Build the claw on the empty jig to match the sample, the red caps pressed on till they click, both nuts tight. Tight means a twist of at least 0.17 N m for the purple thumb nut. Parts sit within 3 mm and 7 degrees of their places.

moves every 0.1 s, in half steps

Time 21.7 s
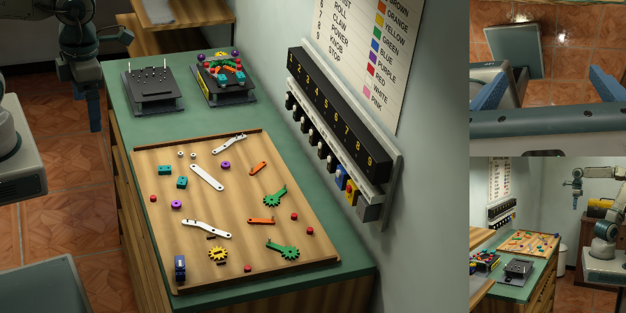C537 R435680524501600500542499409110e347619514

hold
B505500495
B518500483
B534499468
B544498458
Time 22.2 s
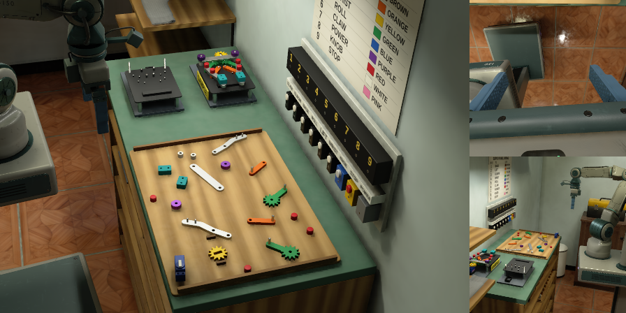C537 R441680523501600500537499407110e351619516

R502500500 B544498458
B535499469
R498500498 B518500485
R498500500
hold
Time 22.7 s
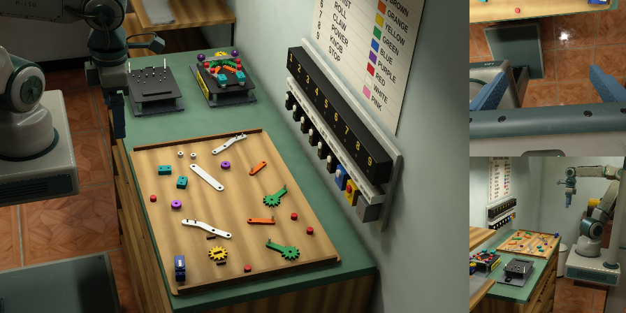C537 R448680520501600500529499404110e360619522

hold
hold
hold
hold
hold
R500490500
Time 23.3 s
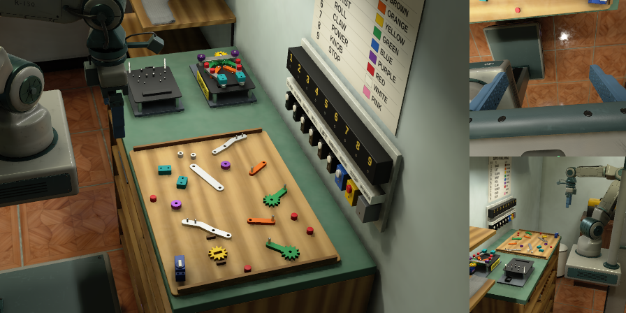C537 R448680521501600500529499404110e360619522

R502482498500498500500
R510486490500488500500
R523500480500472500480
R541524465500452500500
R555546452500436500460e554550426
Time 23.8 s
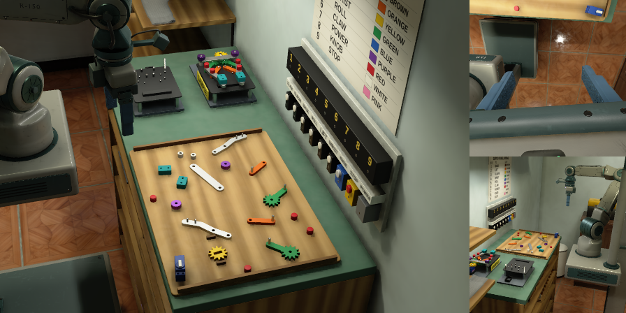C537 R452680516501600500547499412090e364622517

R567566442500424500467e566570414
R570578437500418500476e569580415
R569588440500418498500e568586423
R566594444500420498500e564588432
R560600447498426498500e557588444
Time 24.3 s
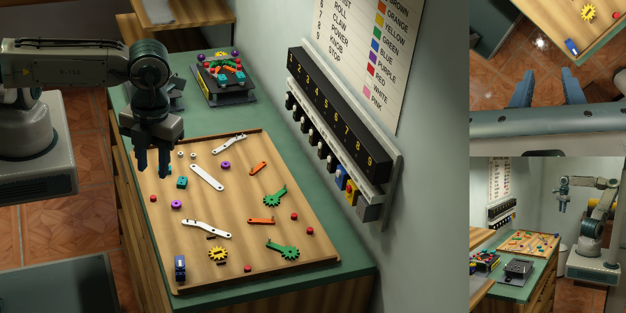C537 R469700501500600501593500464036e382643496

R555604452498434498500
R546606460498446498500
R537606467500456498500
R525594480500470498500
R512578488500484498500e515522493
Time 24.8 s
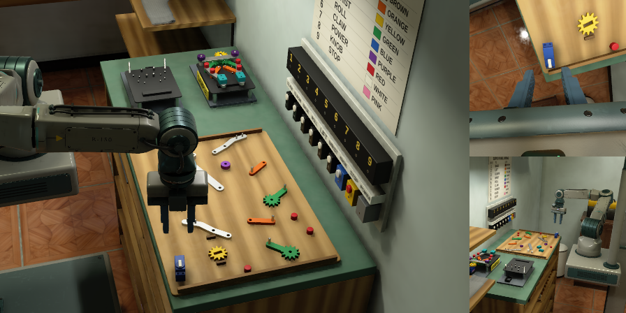C537 R480727491500600501600500509036e393662487

R503552495e508500501
R500530500
R500514500
hold
hold
hold
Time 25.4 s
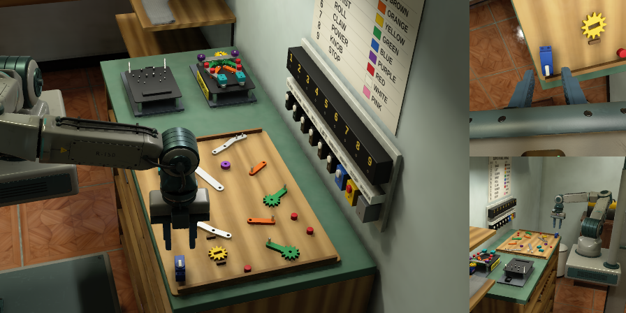C537 R481735490501600500599499511036e394663487

hold
R500512498
R498526498498498500500
R498540498e506502501
R498546498e509494505
R500546500e509498503
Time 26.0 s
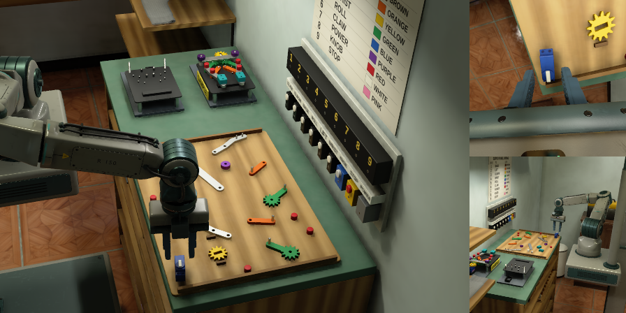C537 R480743490500600499599500512036e395663487

R500540500e508512497
R500532502e506508497
R498524500e506500501
R500512500e505494503
hold
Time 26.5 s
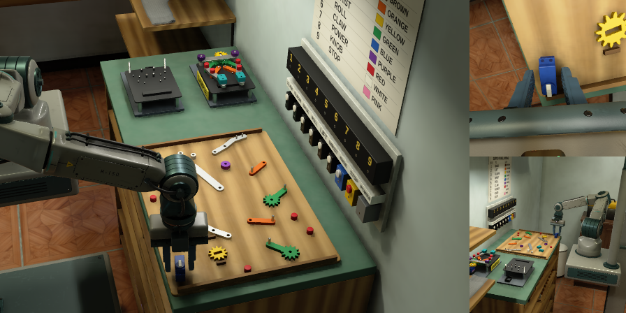C537 R480750490500600499599500512036e397664487

hold
hold
R500500500500500500473
hold
hold
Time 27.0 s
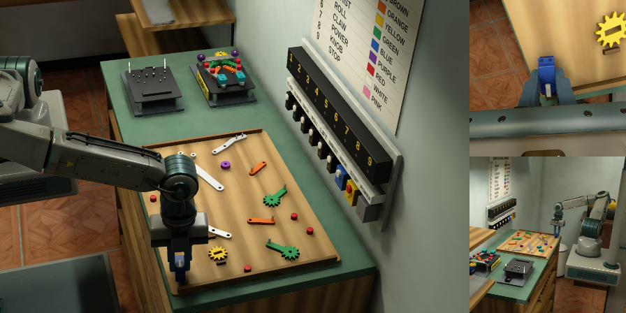C537 R481750490501600499599500512019e397664487

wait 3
R500488500
R499476506
R494466525
R489462553
R484460584500498500500
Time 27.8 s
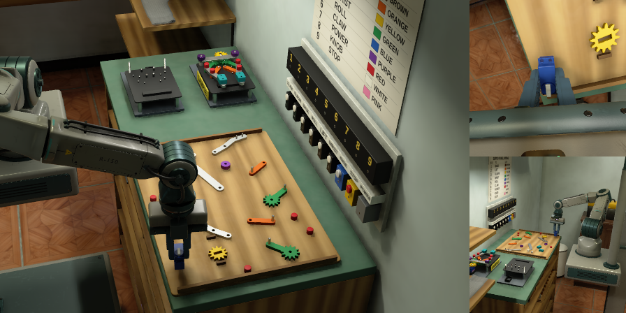C537 R480744495501600499599499512019e396659488

R480462609500496500500
R476468622
R477472628502496502500
R476476630502496502500e522466523
R475478628e529468526
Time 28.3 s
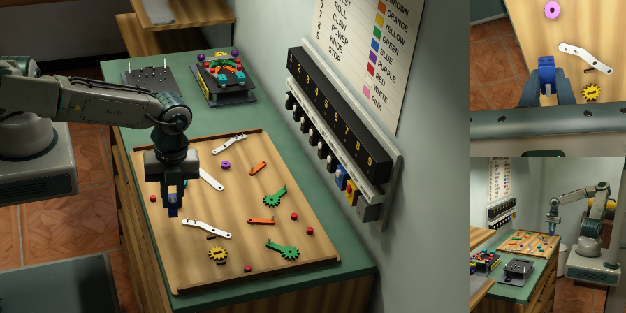C537 R475736526501600499599499515019e398647494

R476478630500496500500e536466530
R477480630
R477482630502496502500
R476484630502496502500
R476484630
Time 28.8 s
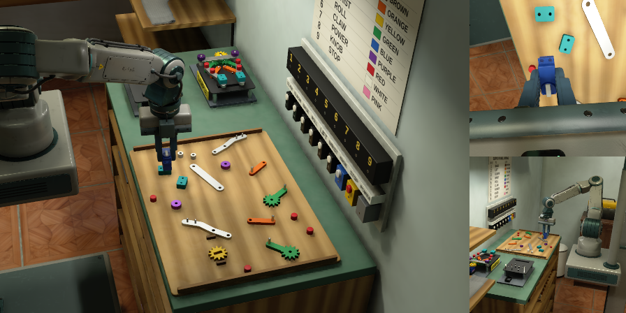C537 R469731560500600499598500519019e410638505

R477484630500496500500e569472559
R477486630e572478565
R477488628502496500500
R477488630502496500500
R477490630
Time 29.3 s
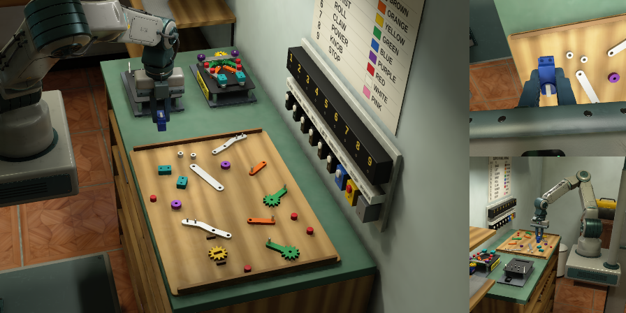C537 R463728594501600499598499522019e429631523

R477492630500496502500
R477492630e568494602
R477492630502496500500e563500605
R477494630e553502609
R477496630502496500500e546508614
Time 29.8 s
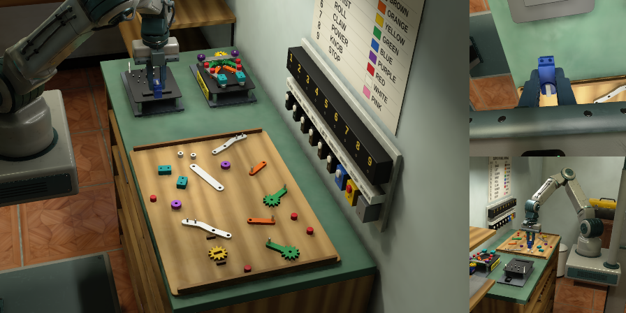C537 R458726629500600500597500525019e446629551

R478498632500496500500e540514617
R477500630500496500500e536520618
R476502624
R483502592502498500500
R490502559502498500500
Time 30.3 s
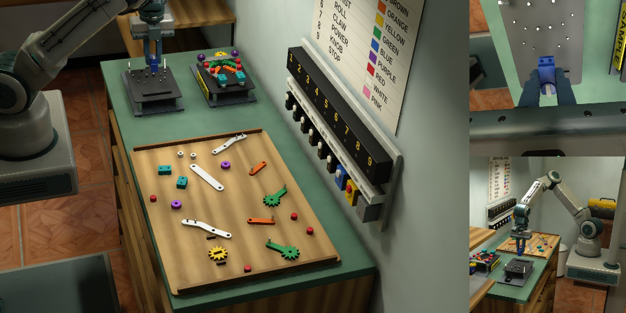C537 R452726661500600499596500527019e455634580

R494500538
R494502536
R492504536500498500500e531544525
R492504534500496500500e567598513
R496502527e582640506
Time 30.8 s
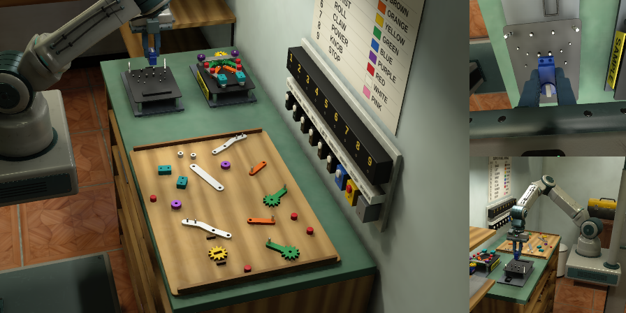C537 R450727670500600500596500529019e462644587

R501500516502500498500e555606503
R501500504502502498500
hold
hold
hold
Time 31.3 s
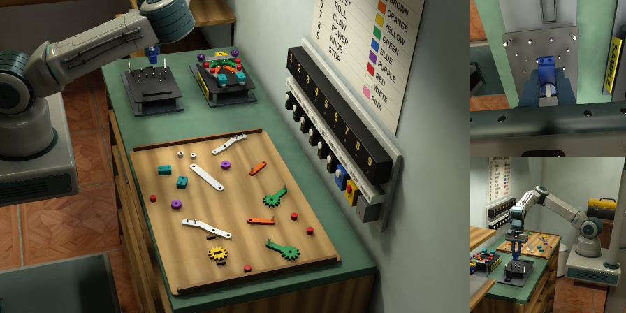C537 R451727672501600501596499528019e469658587

R500496500
R504488497
R507478493
R512468486500502500500e491476483
R513456484e486466478
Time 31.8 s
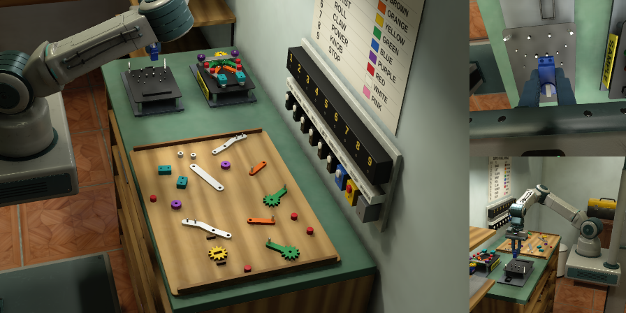C537 R452723671501600500596499528019e468655585

R515446479e481458473
R516438475498502500500e477452470
R517430469e472446464
R512422465e465442459
R510418462e458436456
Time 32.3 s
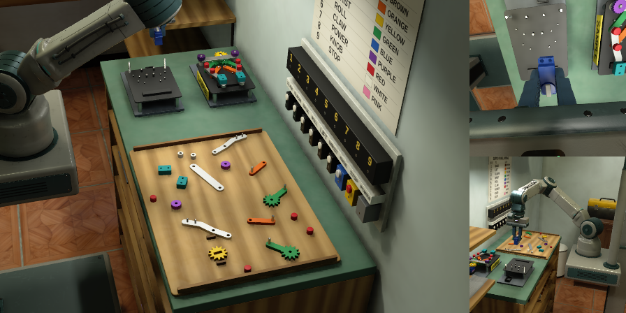C537 R456706663500600500596500527019e461642576

R503414459e450432456
R497414458500500500500e440430456
R489416457e430430459
R481420461500498500500e423430464
R476428464500496500500e414430472
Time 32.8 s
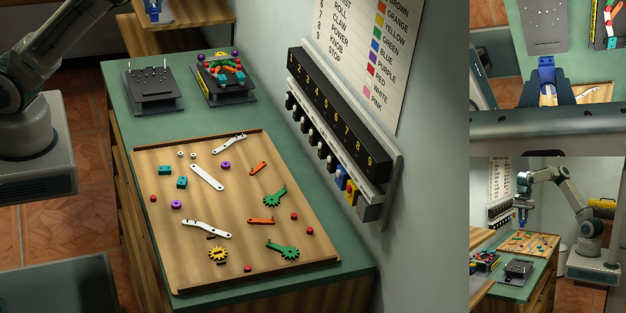C537 R454684653501600501596499528019e445624565

R469438471498496500500e408432481
R464450478498496500500e401436491
R463464486500496502500e397442501
R464476490500496502500e394448510
R465486496500496500500e394454522
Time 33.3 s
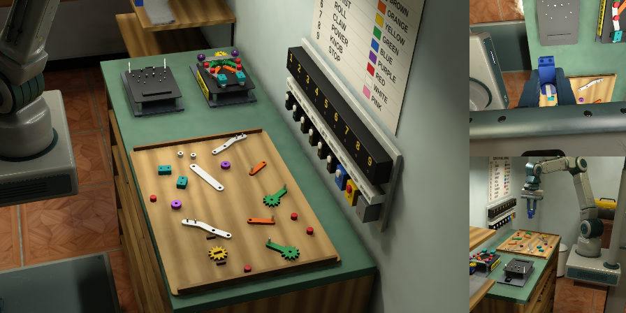C537 R445672648500600500595500532019e418608564

R468496501500496500500e394460532
R472504505500496500500e401470539
R477508508e418480540
R481512507500498500500e437488535
R483518507e452492530
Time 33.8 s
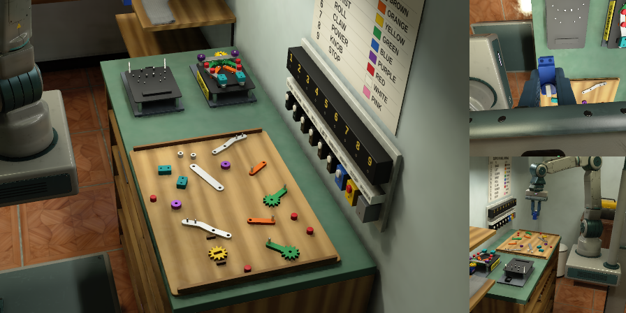C537 R437673649501600500594499535019e395601573

R485522509500498500500e464496528
R486526511e472498527
R488532512e478498526
R490536512e484500527
R492540512
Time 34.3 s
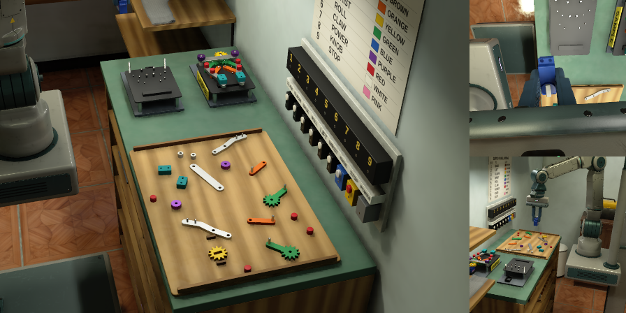C537 R434681652500600500593500536019e388600580

R494544511
R495548509500502500500
R497550509
R499552506500502500500e503502530
R501552504500502500500e509504527
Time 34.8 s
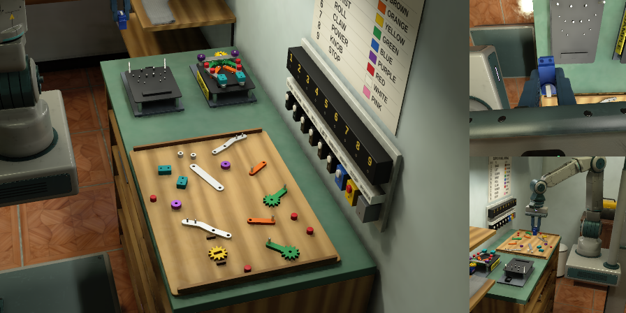C537 R433694655500600499594500535019e386601588

R504556501500504500500e509504527
R503554504500504500500e507506527
R502544502500504500500
R504538499
R502532498502502500500
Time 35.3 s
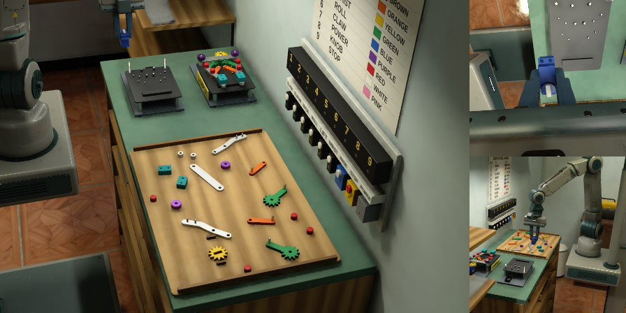C537 R434707655500600499595500531019e388602596

R502524498502502500500
R502512498500502500500
hold
R500500500
hold
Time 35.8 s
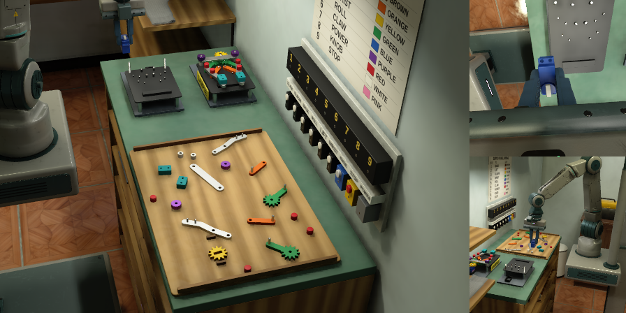C537 R434710655500600500595500530019e389603597

hold
R504496511
R509494529
R518506560
R527526587
R534546606
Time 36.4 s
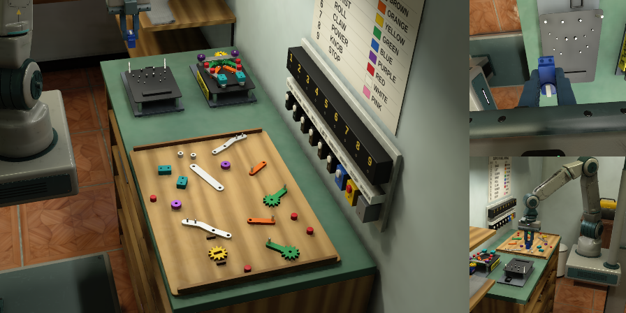C537 R438712666500600499595500530019e391606609

R535562612502498500500
R534574604
R528582591
R519580562
R512574533
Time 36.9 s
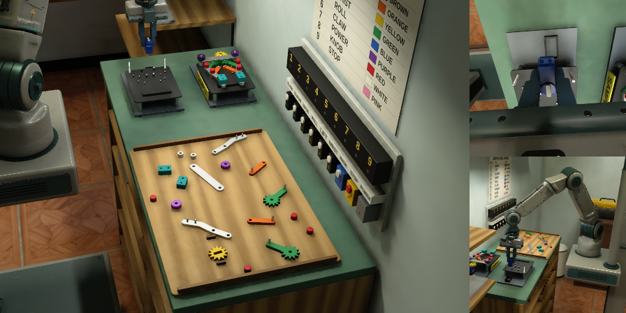C537 R446731690500600499595501531019e399622635

R504562511
R503554504
R500542500
R500532498
R500516498
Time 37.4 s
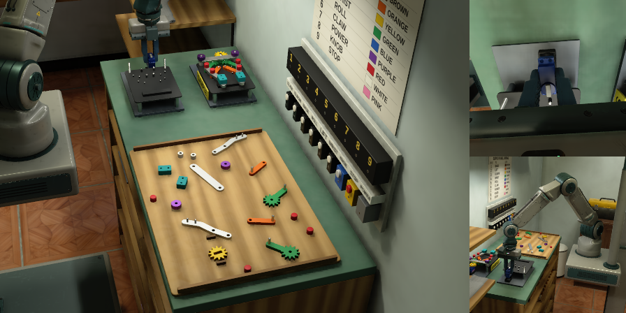C537 R446744692500600500595500531019e402629641

hold
hold
hold
R500504500
R502508500
R502510500
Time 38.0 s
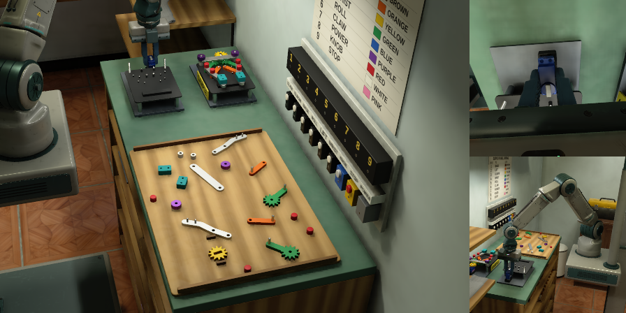C537 R446746692500600500595500531019e403629641

R500512500
R498518498
R500524500
R500516500
hold
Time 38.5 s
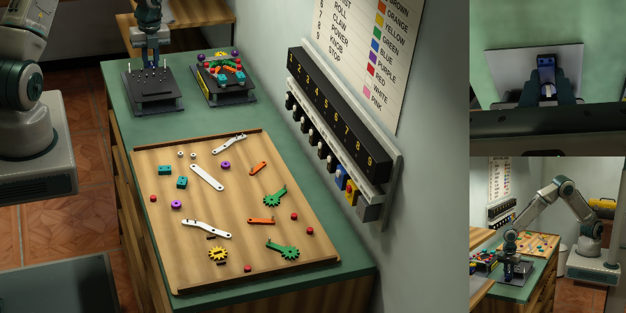C537 R446750692500600500595500531019e404631643

hold
R500502500500500500515
R500502500500500500510
hold
hold
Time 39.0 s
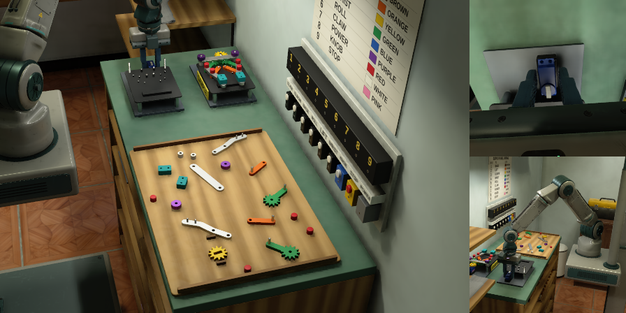C537 R446750692500600500595500531029e404632643

R500492498
R500478498
R501458496
R503436493
R507424472500502500500
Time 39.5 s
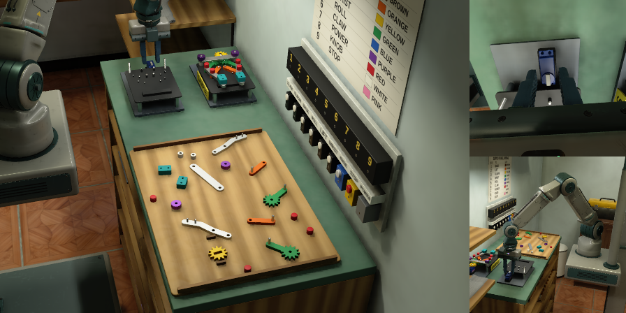C537 R447742691500600500595500531029e402627639

R518422438500504500500
R529434406500506500500e494444428
R535450386500508500500e497448425
R536468378500508500503e504456428
R537478374500508500500e507462432
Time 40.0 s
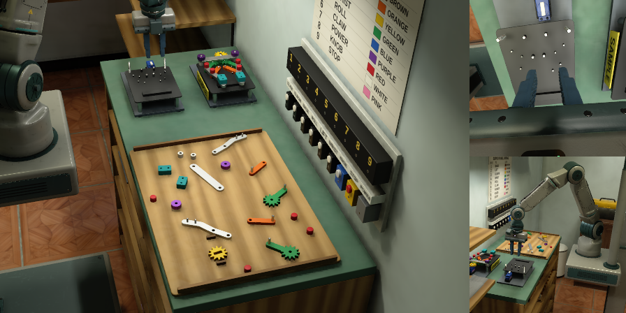C537 R453727667501600501597499526030e401614621

R539486372500508500506e509470436
R537492372498508500500e510476439
R537496372498508500504e511482445
R537500372498508500500e512484451
R539502374500508500504e517488457
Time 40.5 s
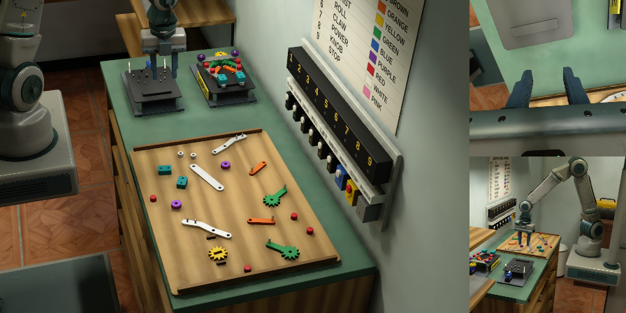C537 R463725633500600501598499519040e403607605

R539504374500508500500e520492460
R537508372498508500503e523498466
R537510372498508500500e526500471
R539510374500508500504e532504474
R539512374500508500500
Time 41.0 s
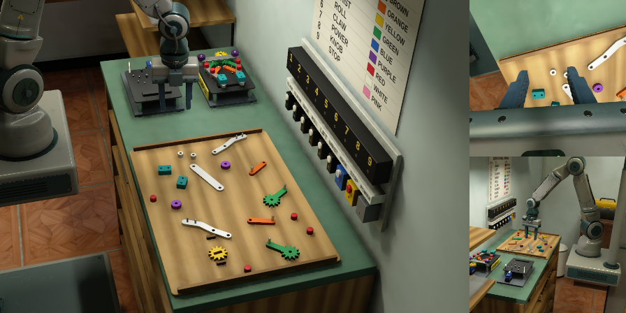C537 R473727600500600501599500512051e410606596

R539514374500508500504
R539516374498508500500
R539516374498508498500
R537518374500508498500
R537520374500508500500e564528469
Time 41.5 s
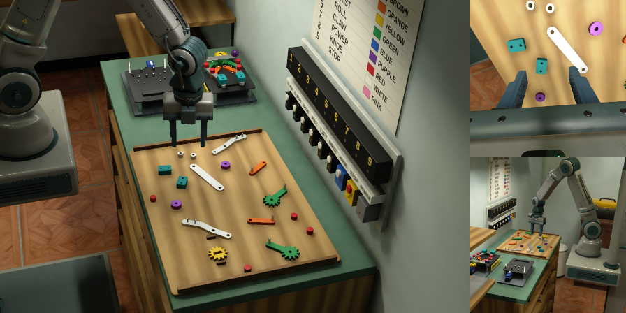C537 R482731566500600501600500505055e423610588

R538522376498508500500e567532466
R540524378498508498500e568536456
R539524374500508498500e566538446
R537526374500508500500e565546442
R538528376500508500500e562550437
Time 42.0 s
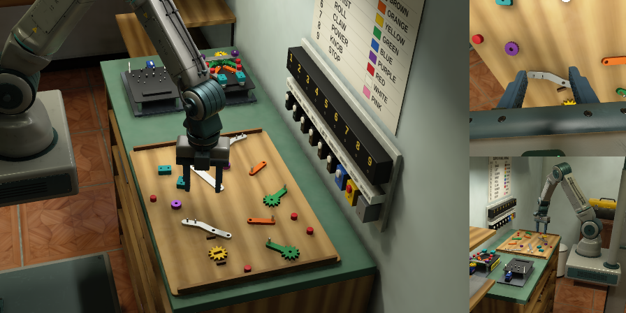C537 R492737533500600500600500498055e441620575

R537530382500508498500e556552436
R534532389498506498500
R527532410498504498500
R521532433500504500500
R513528459
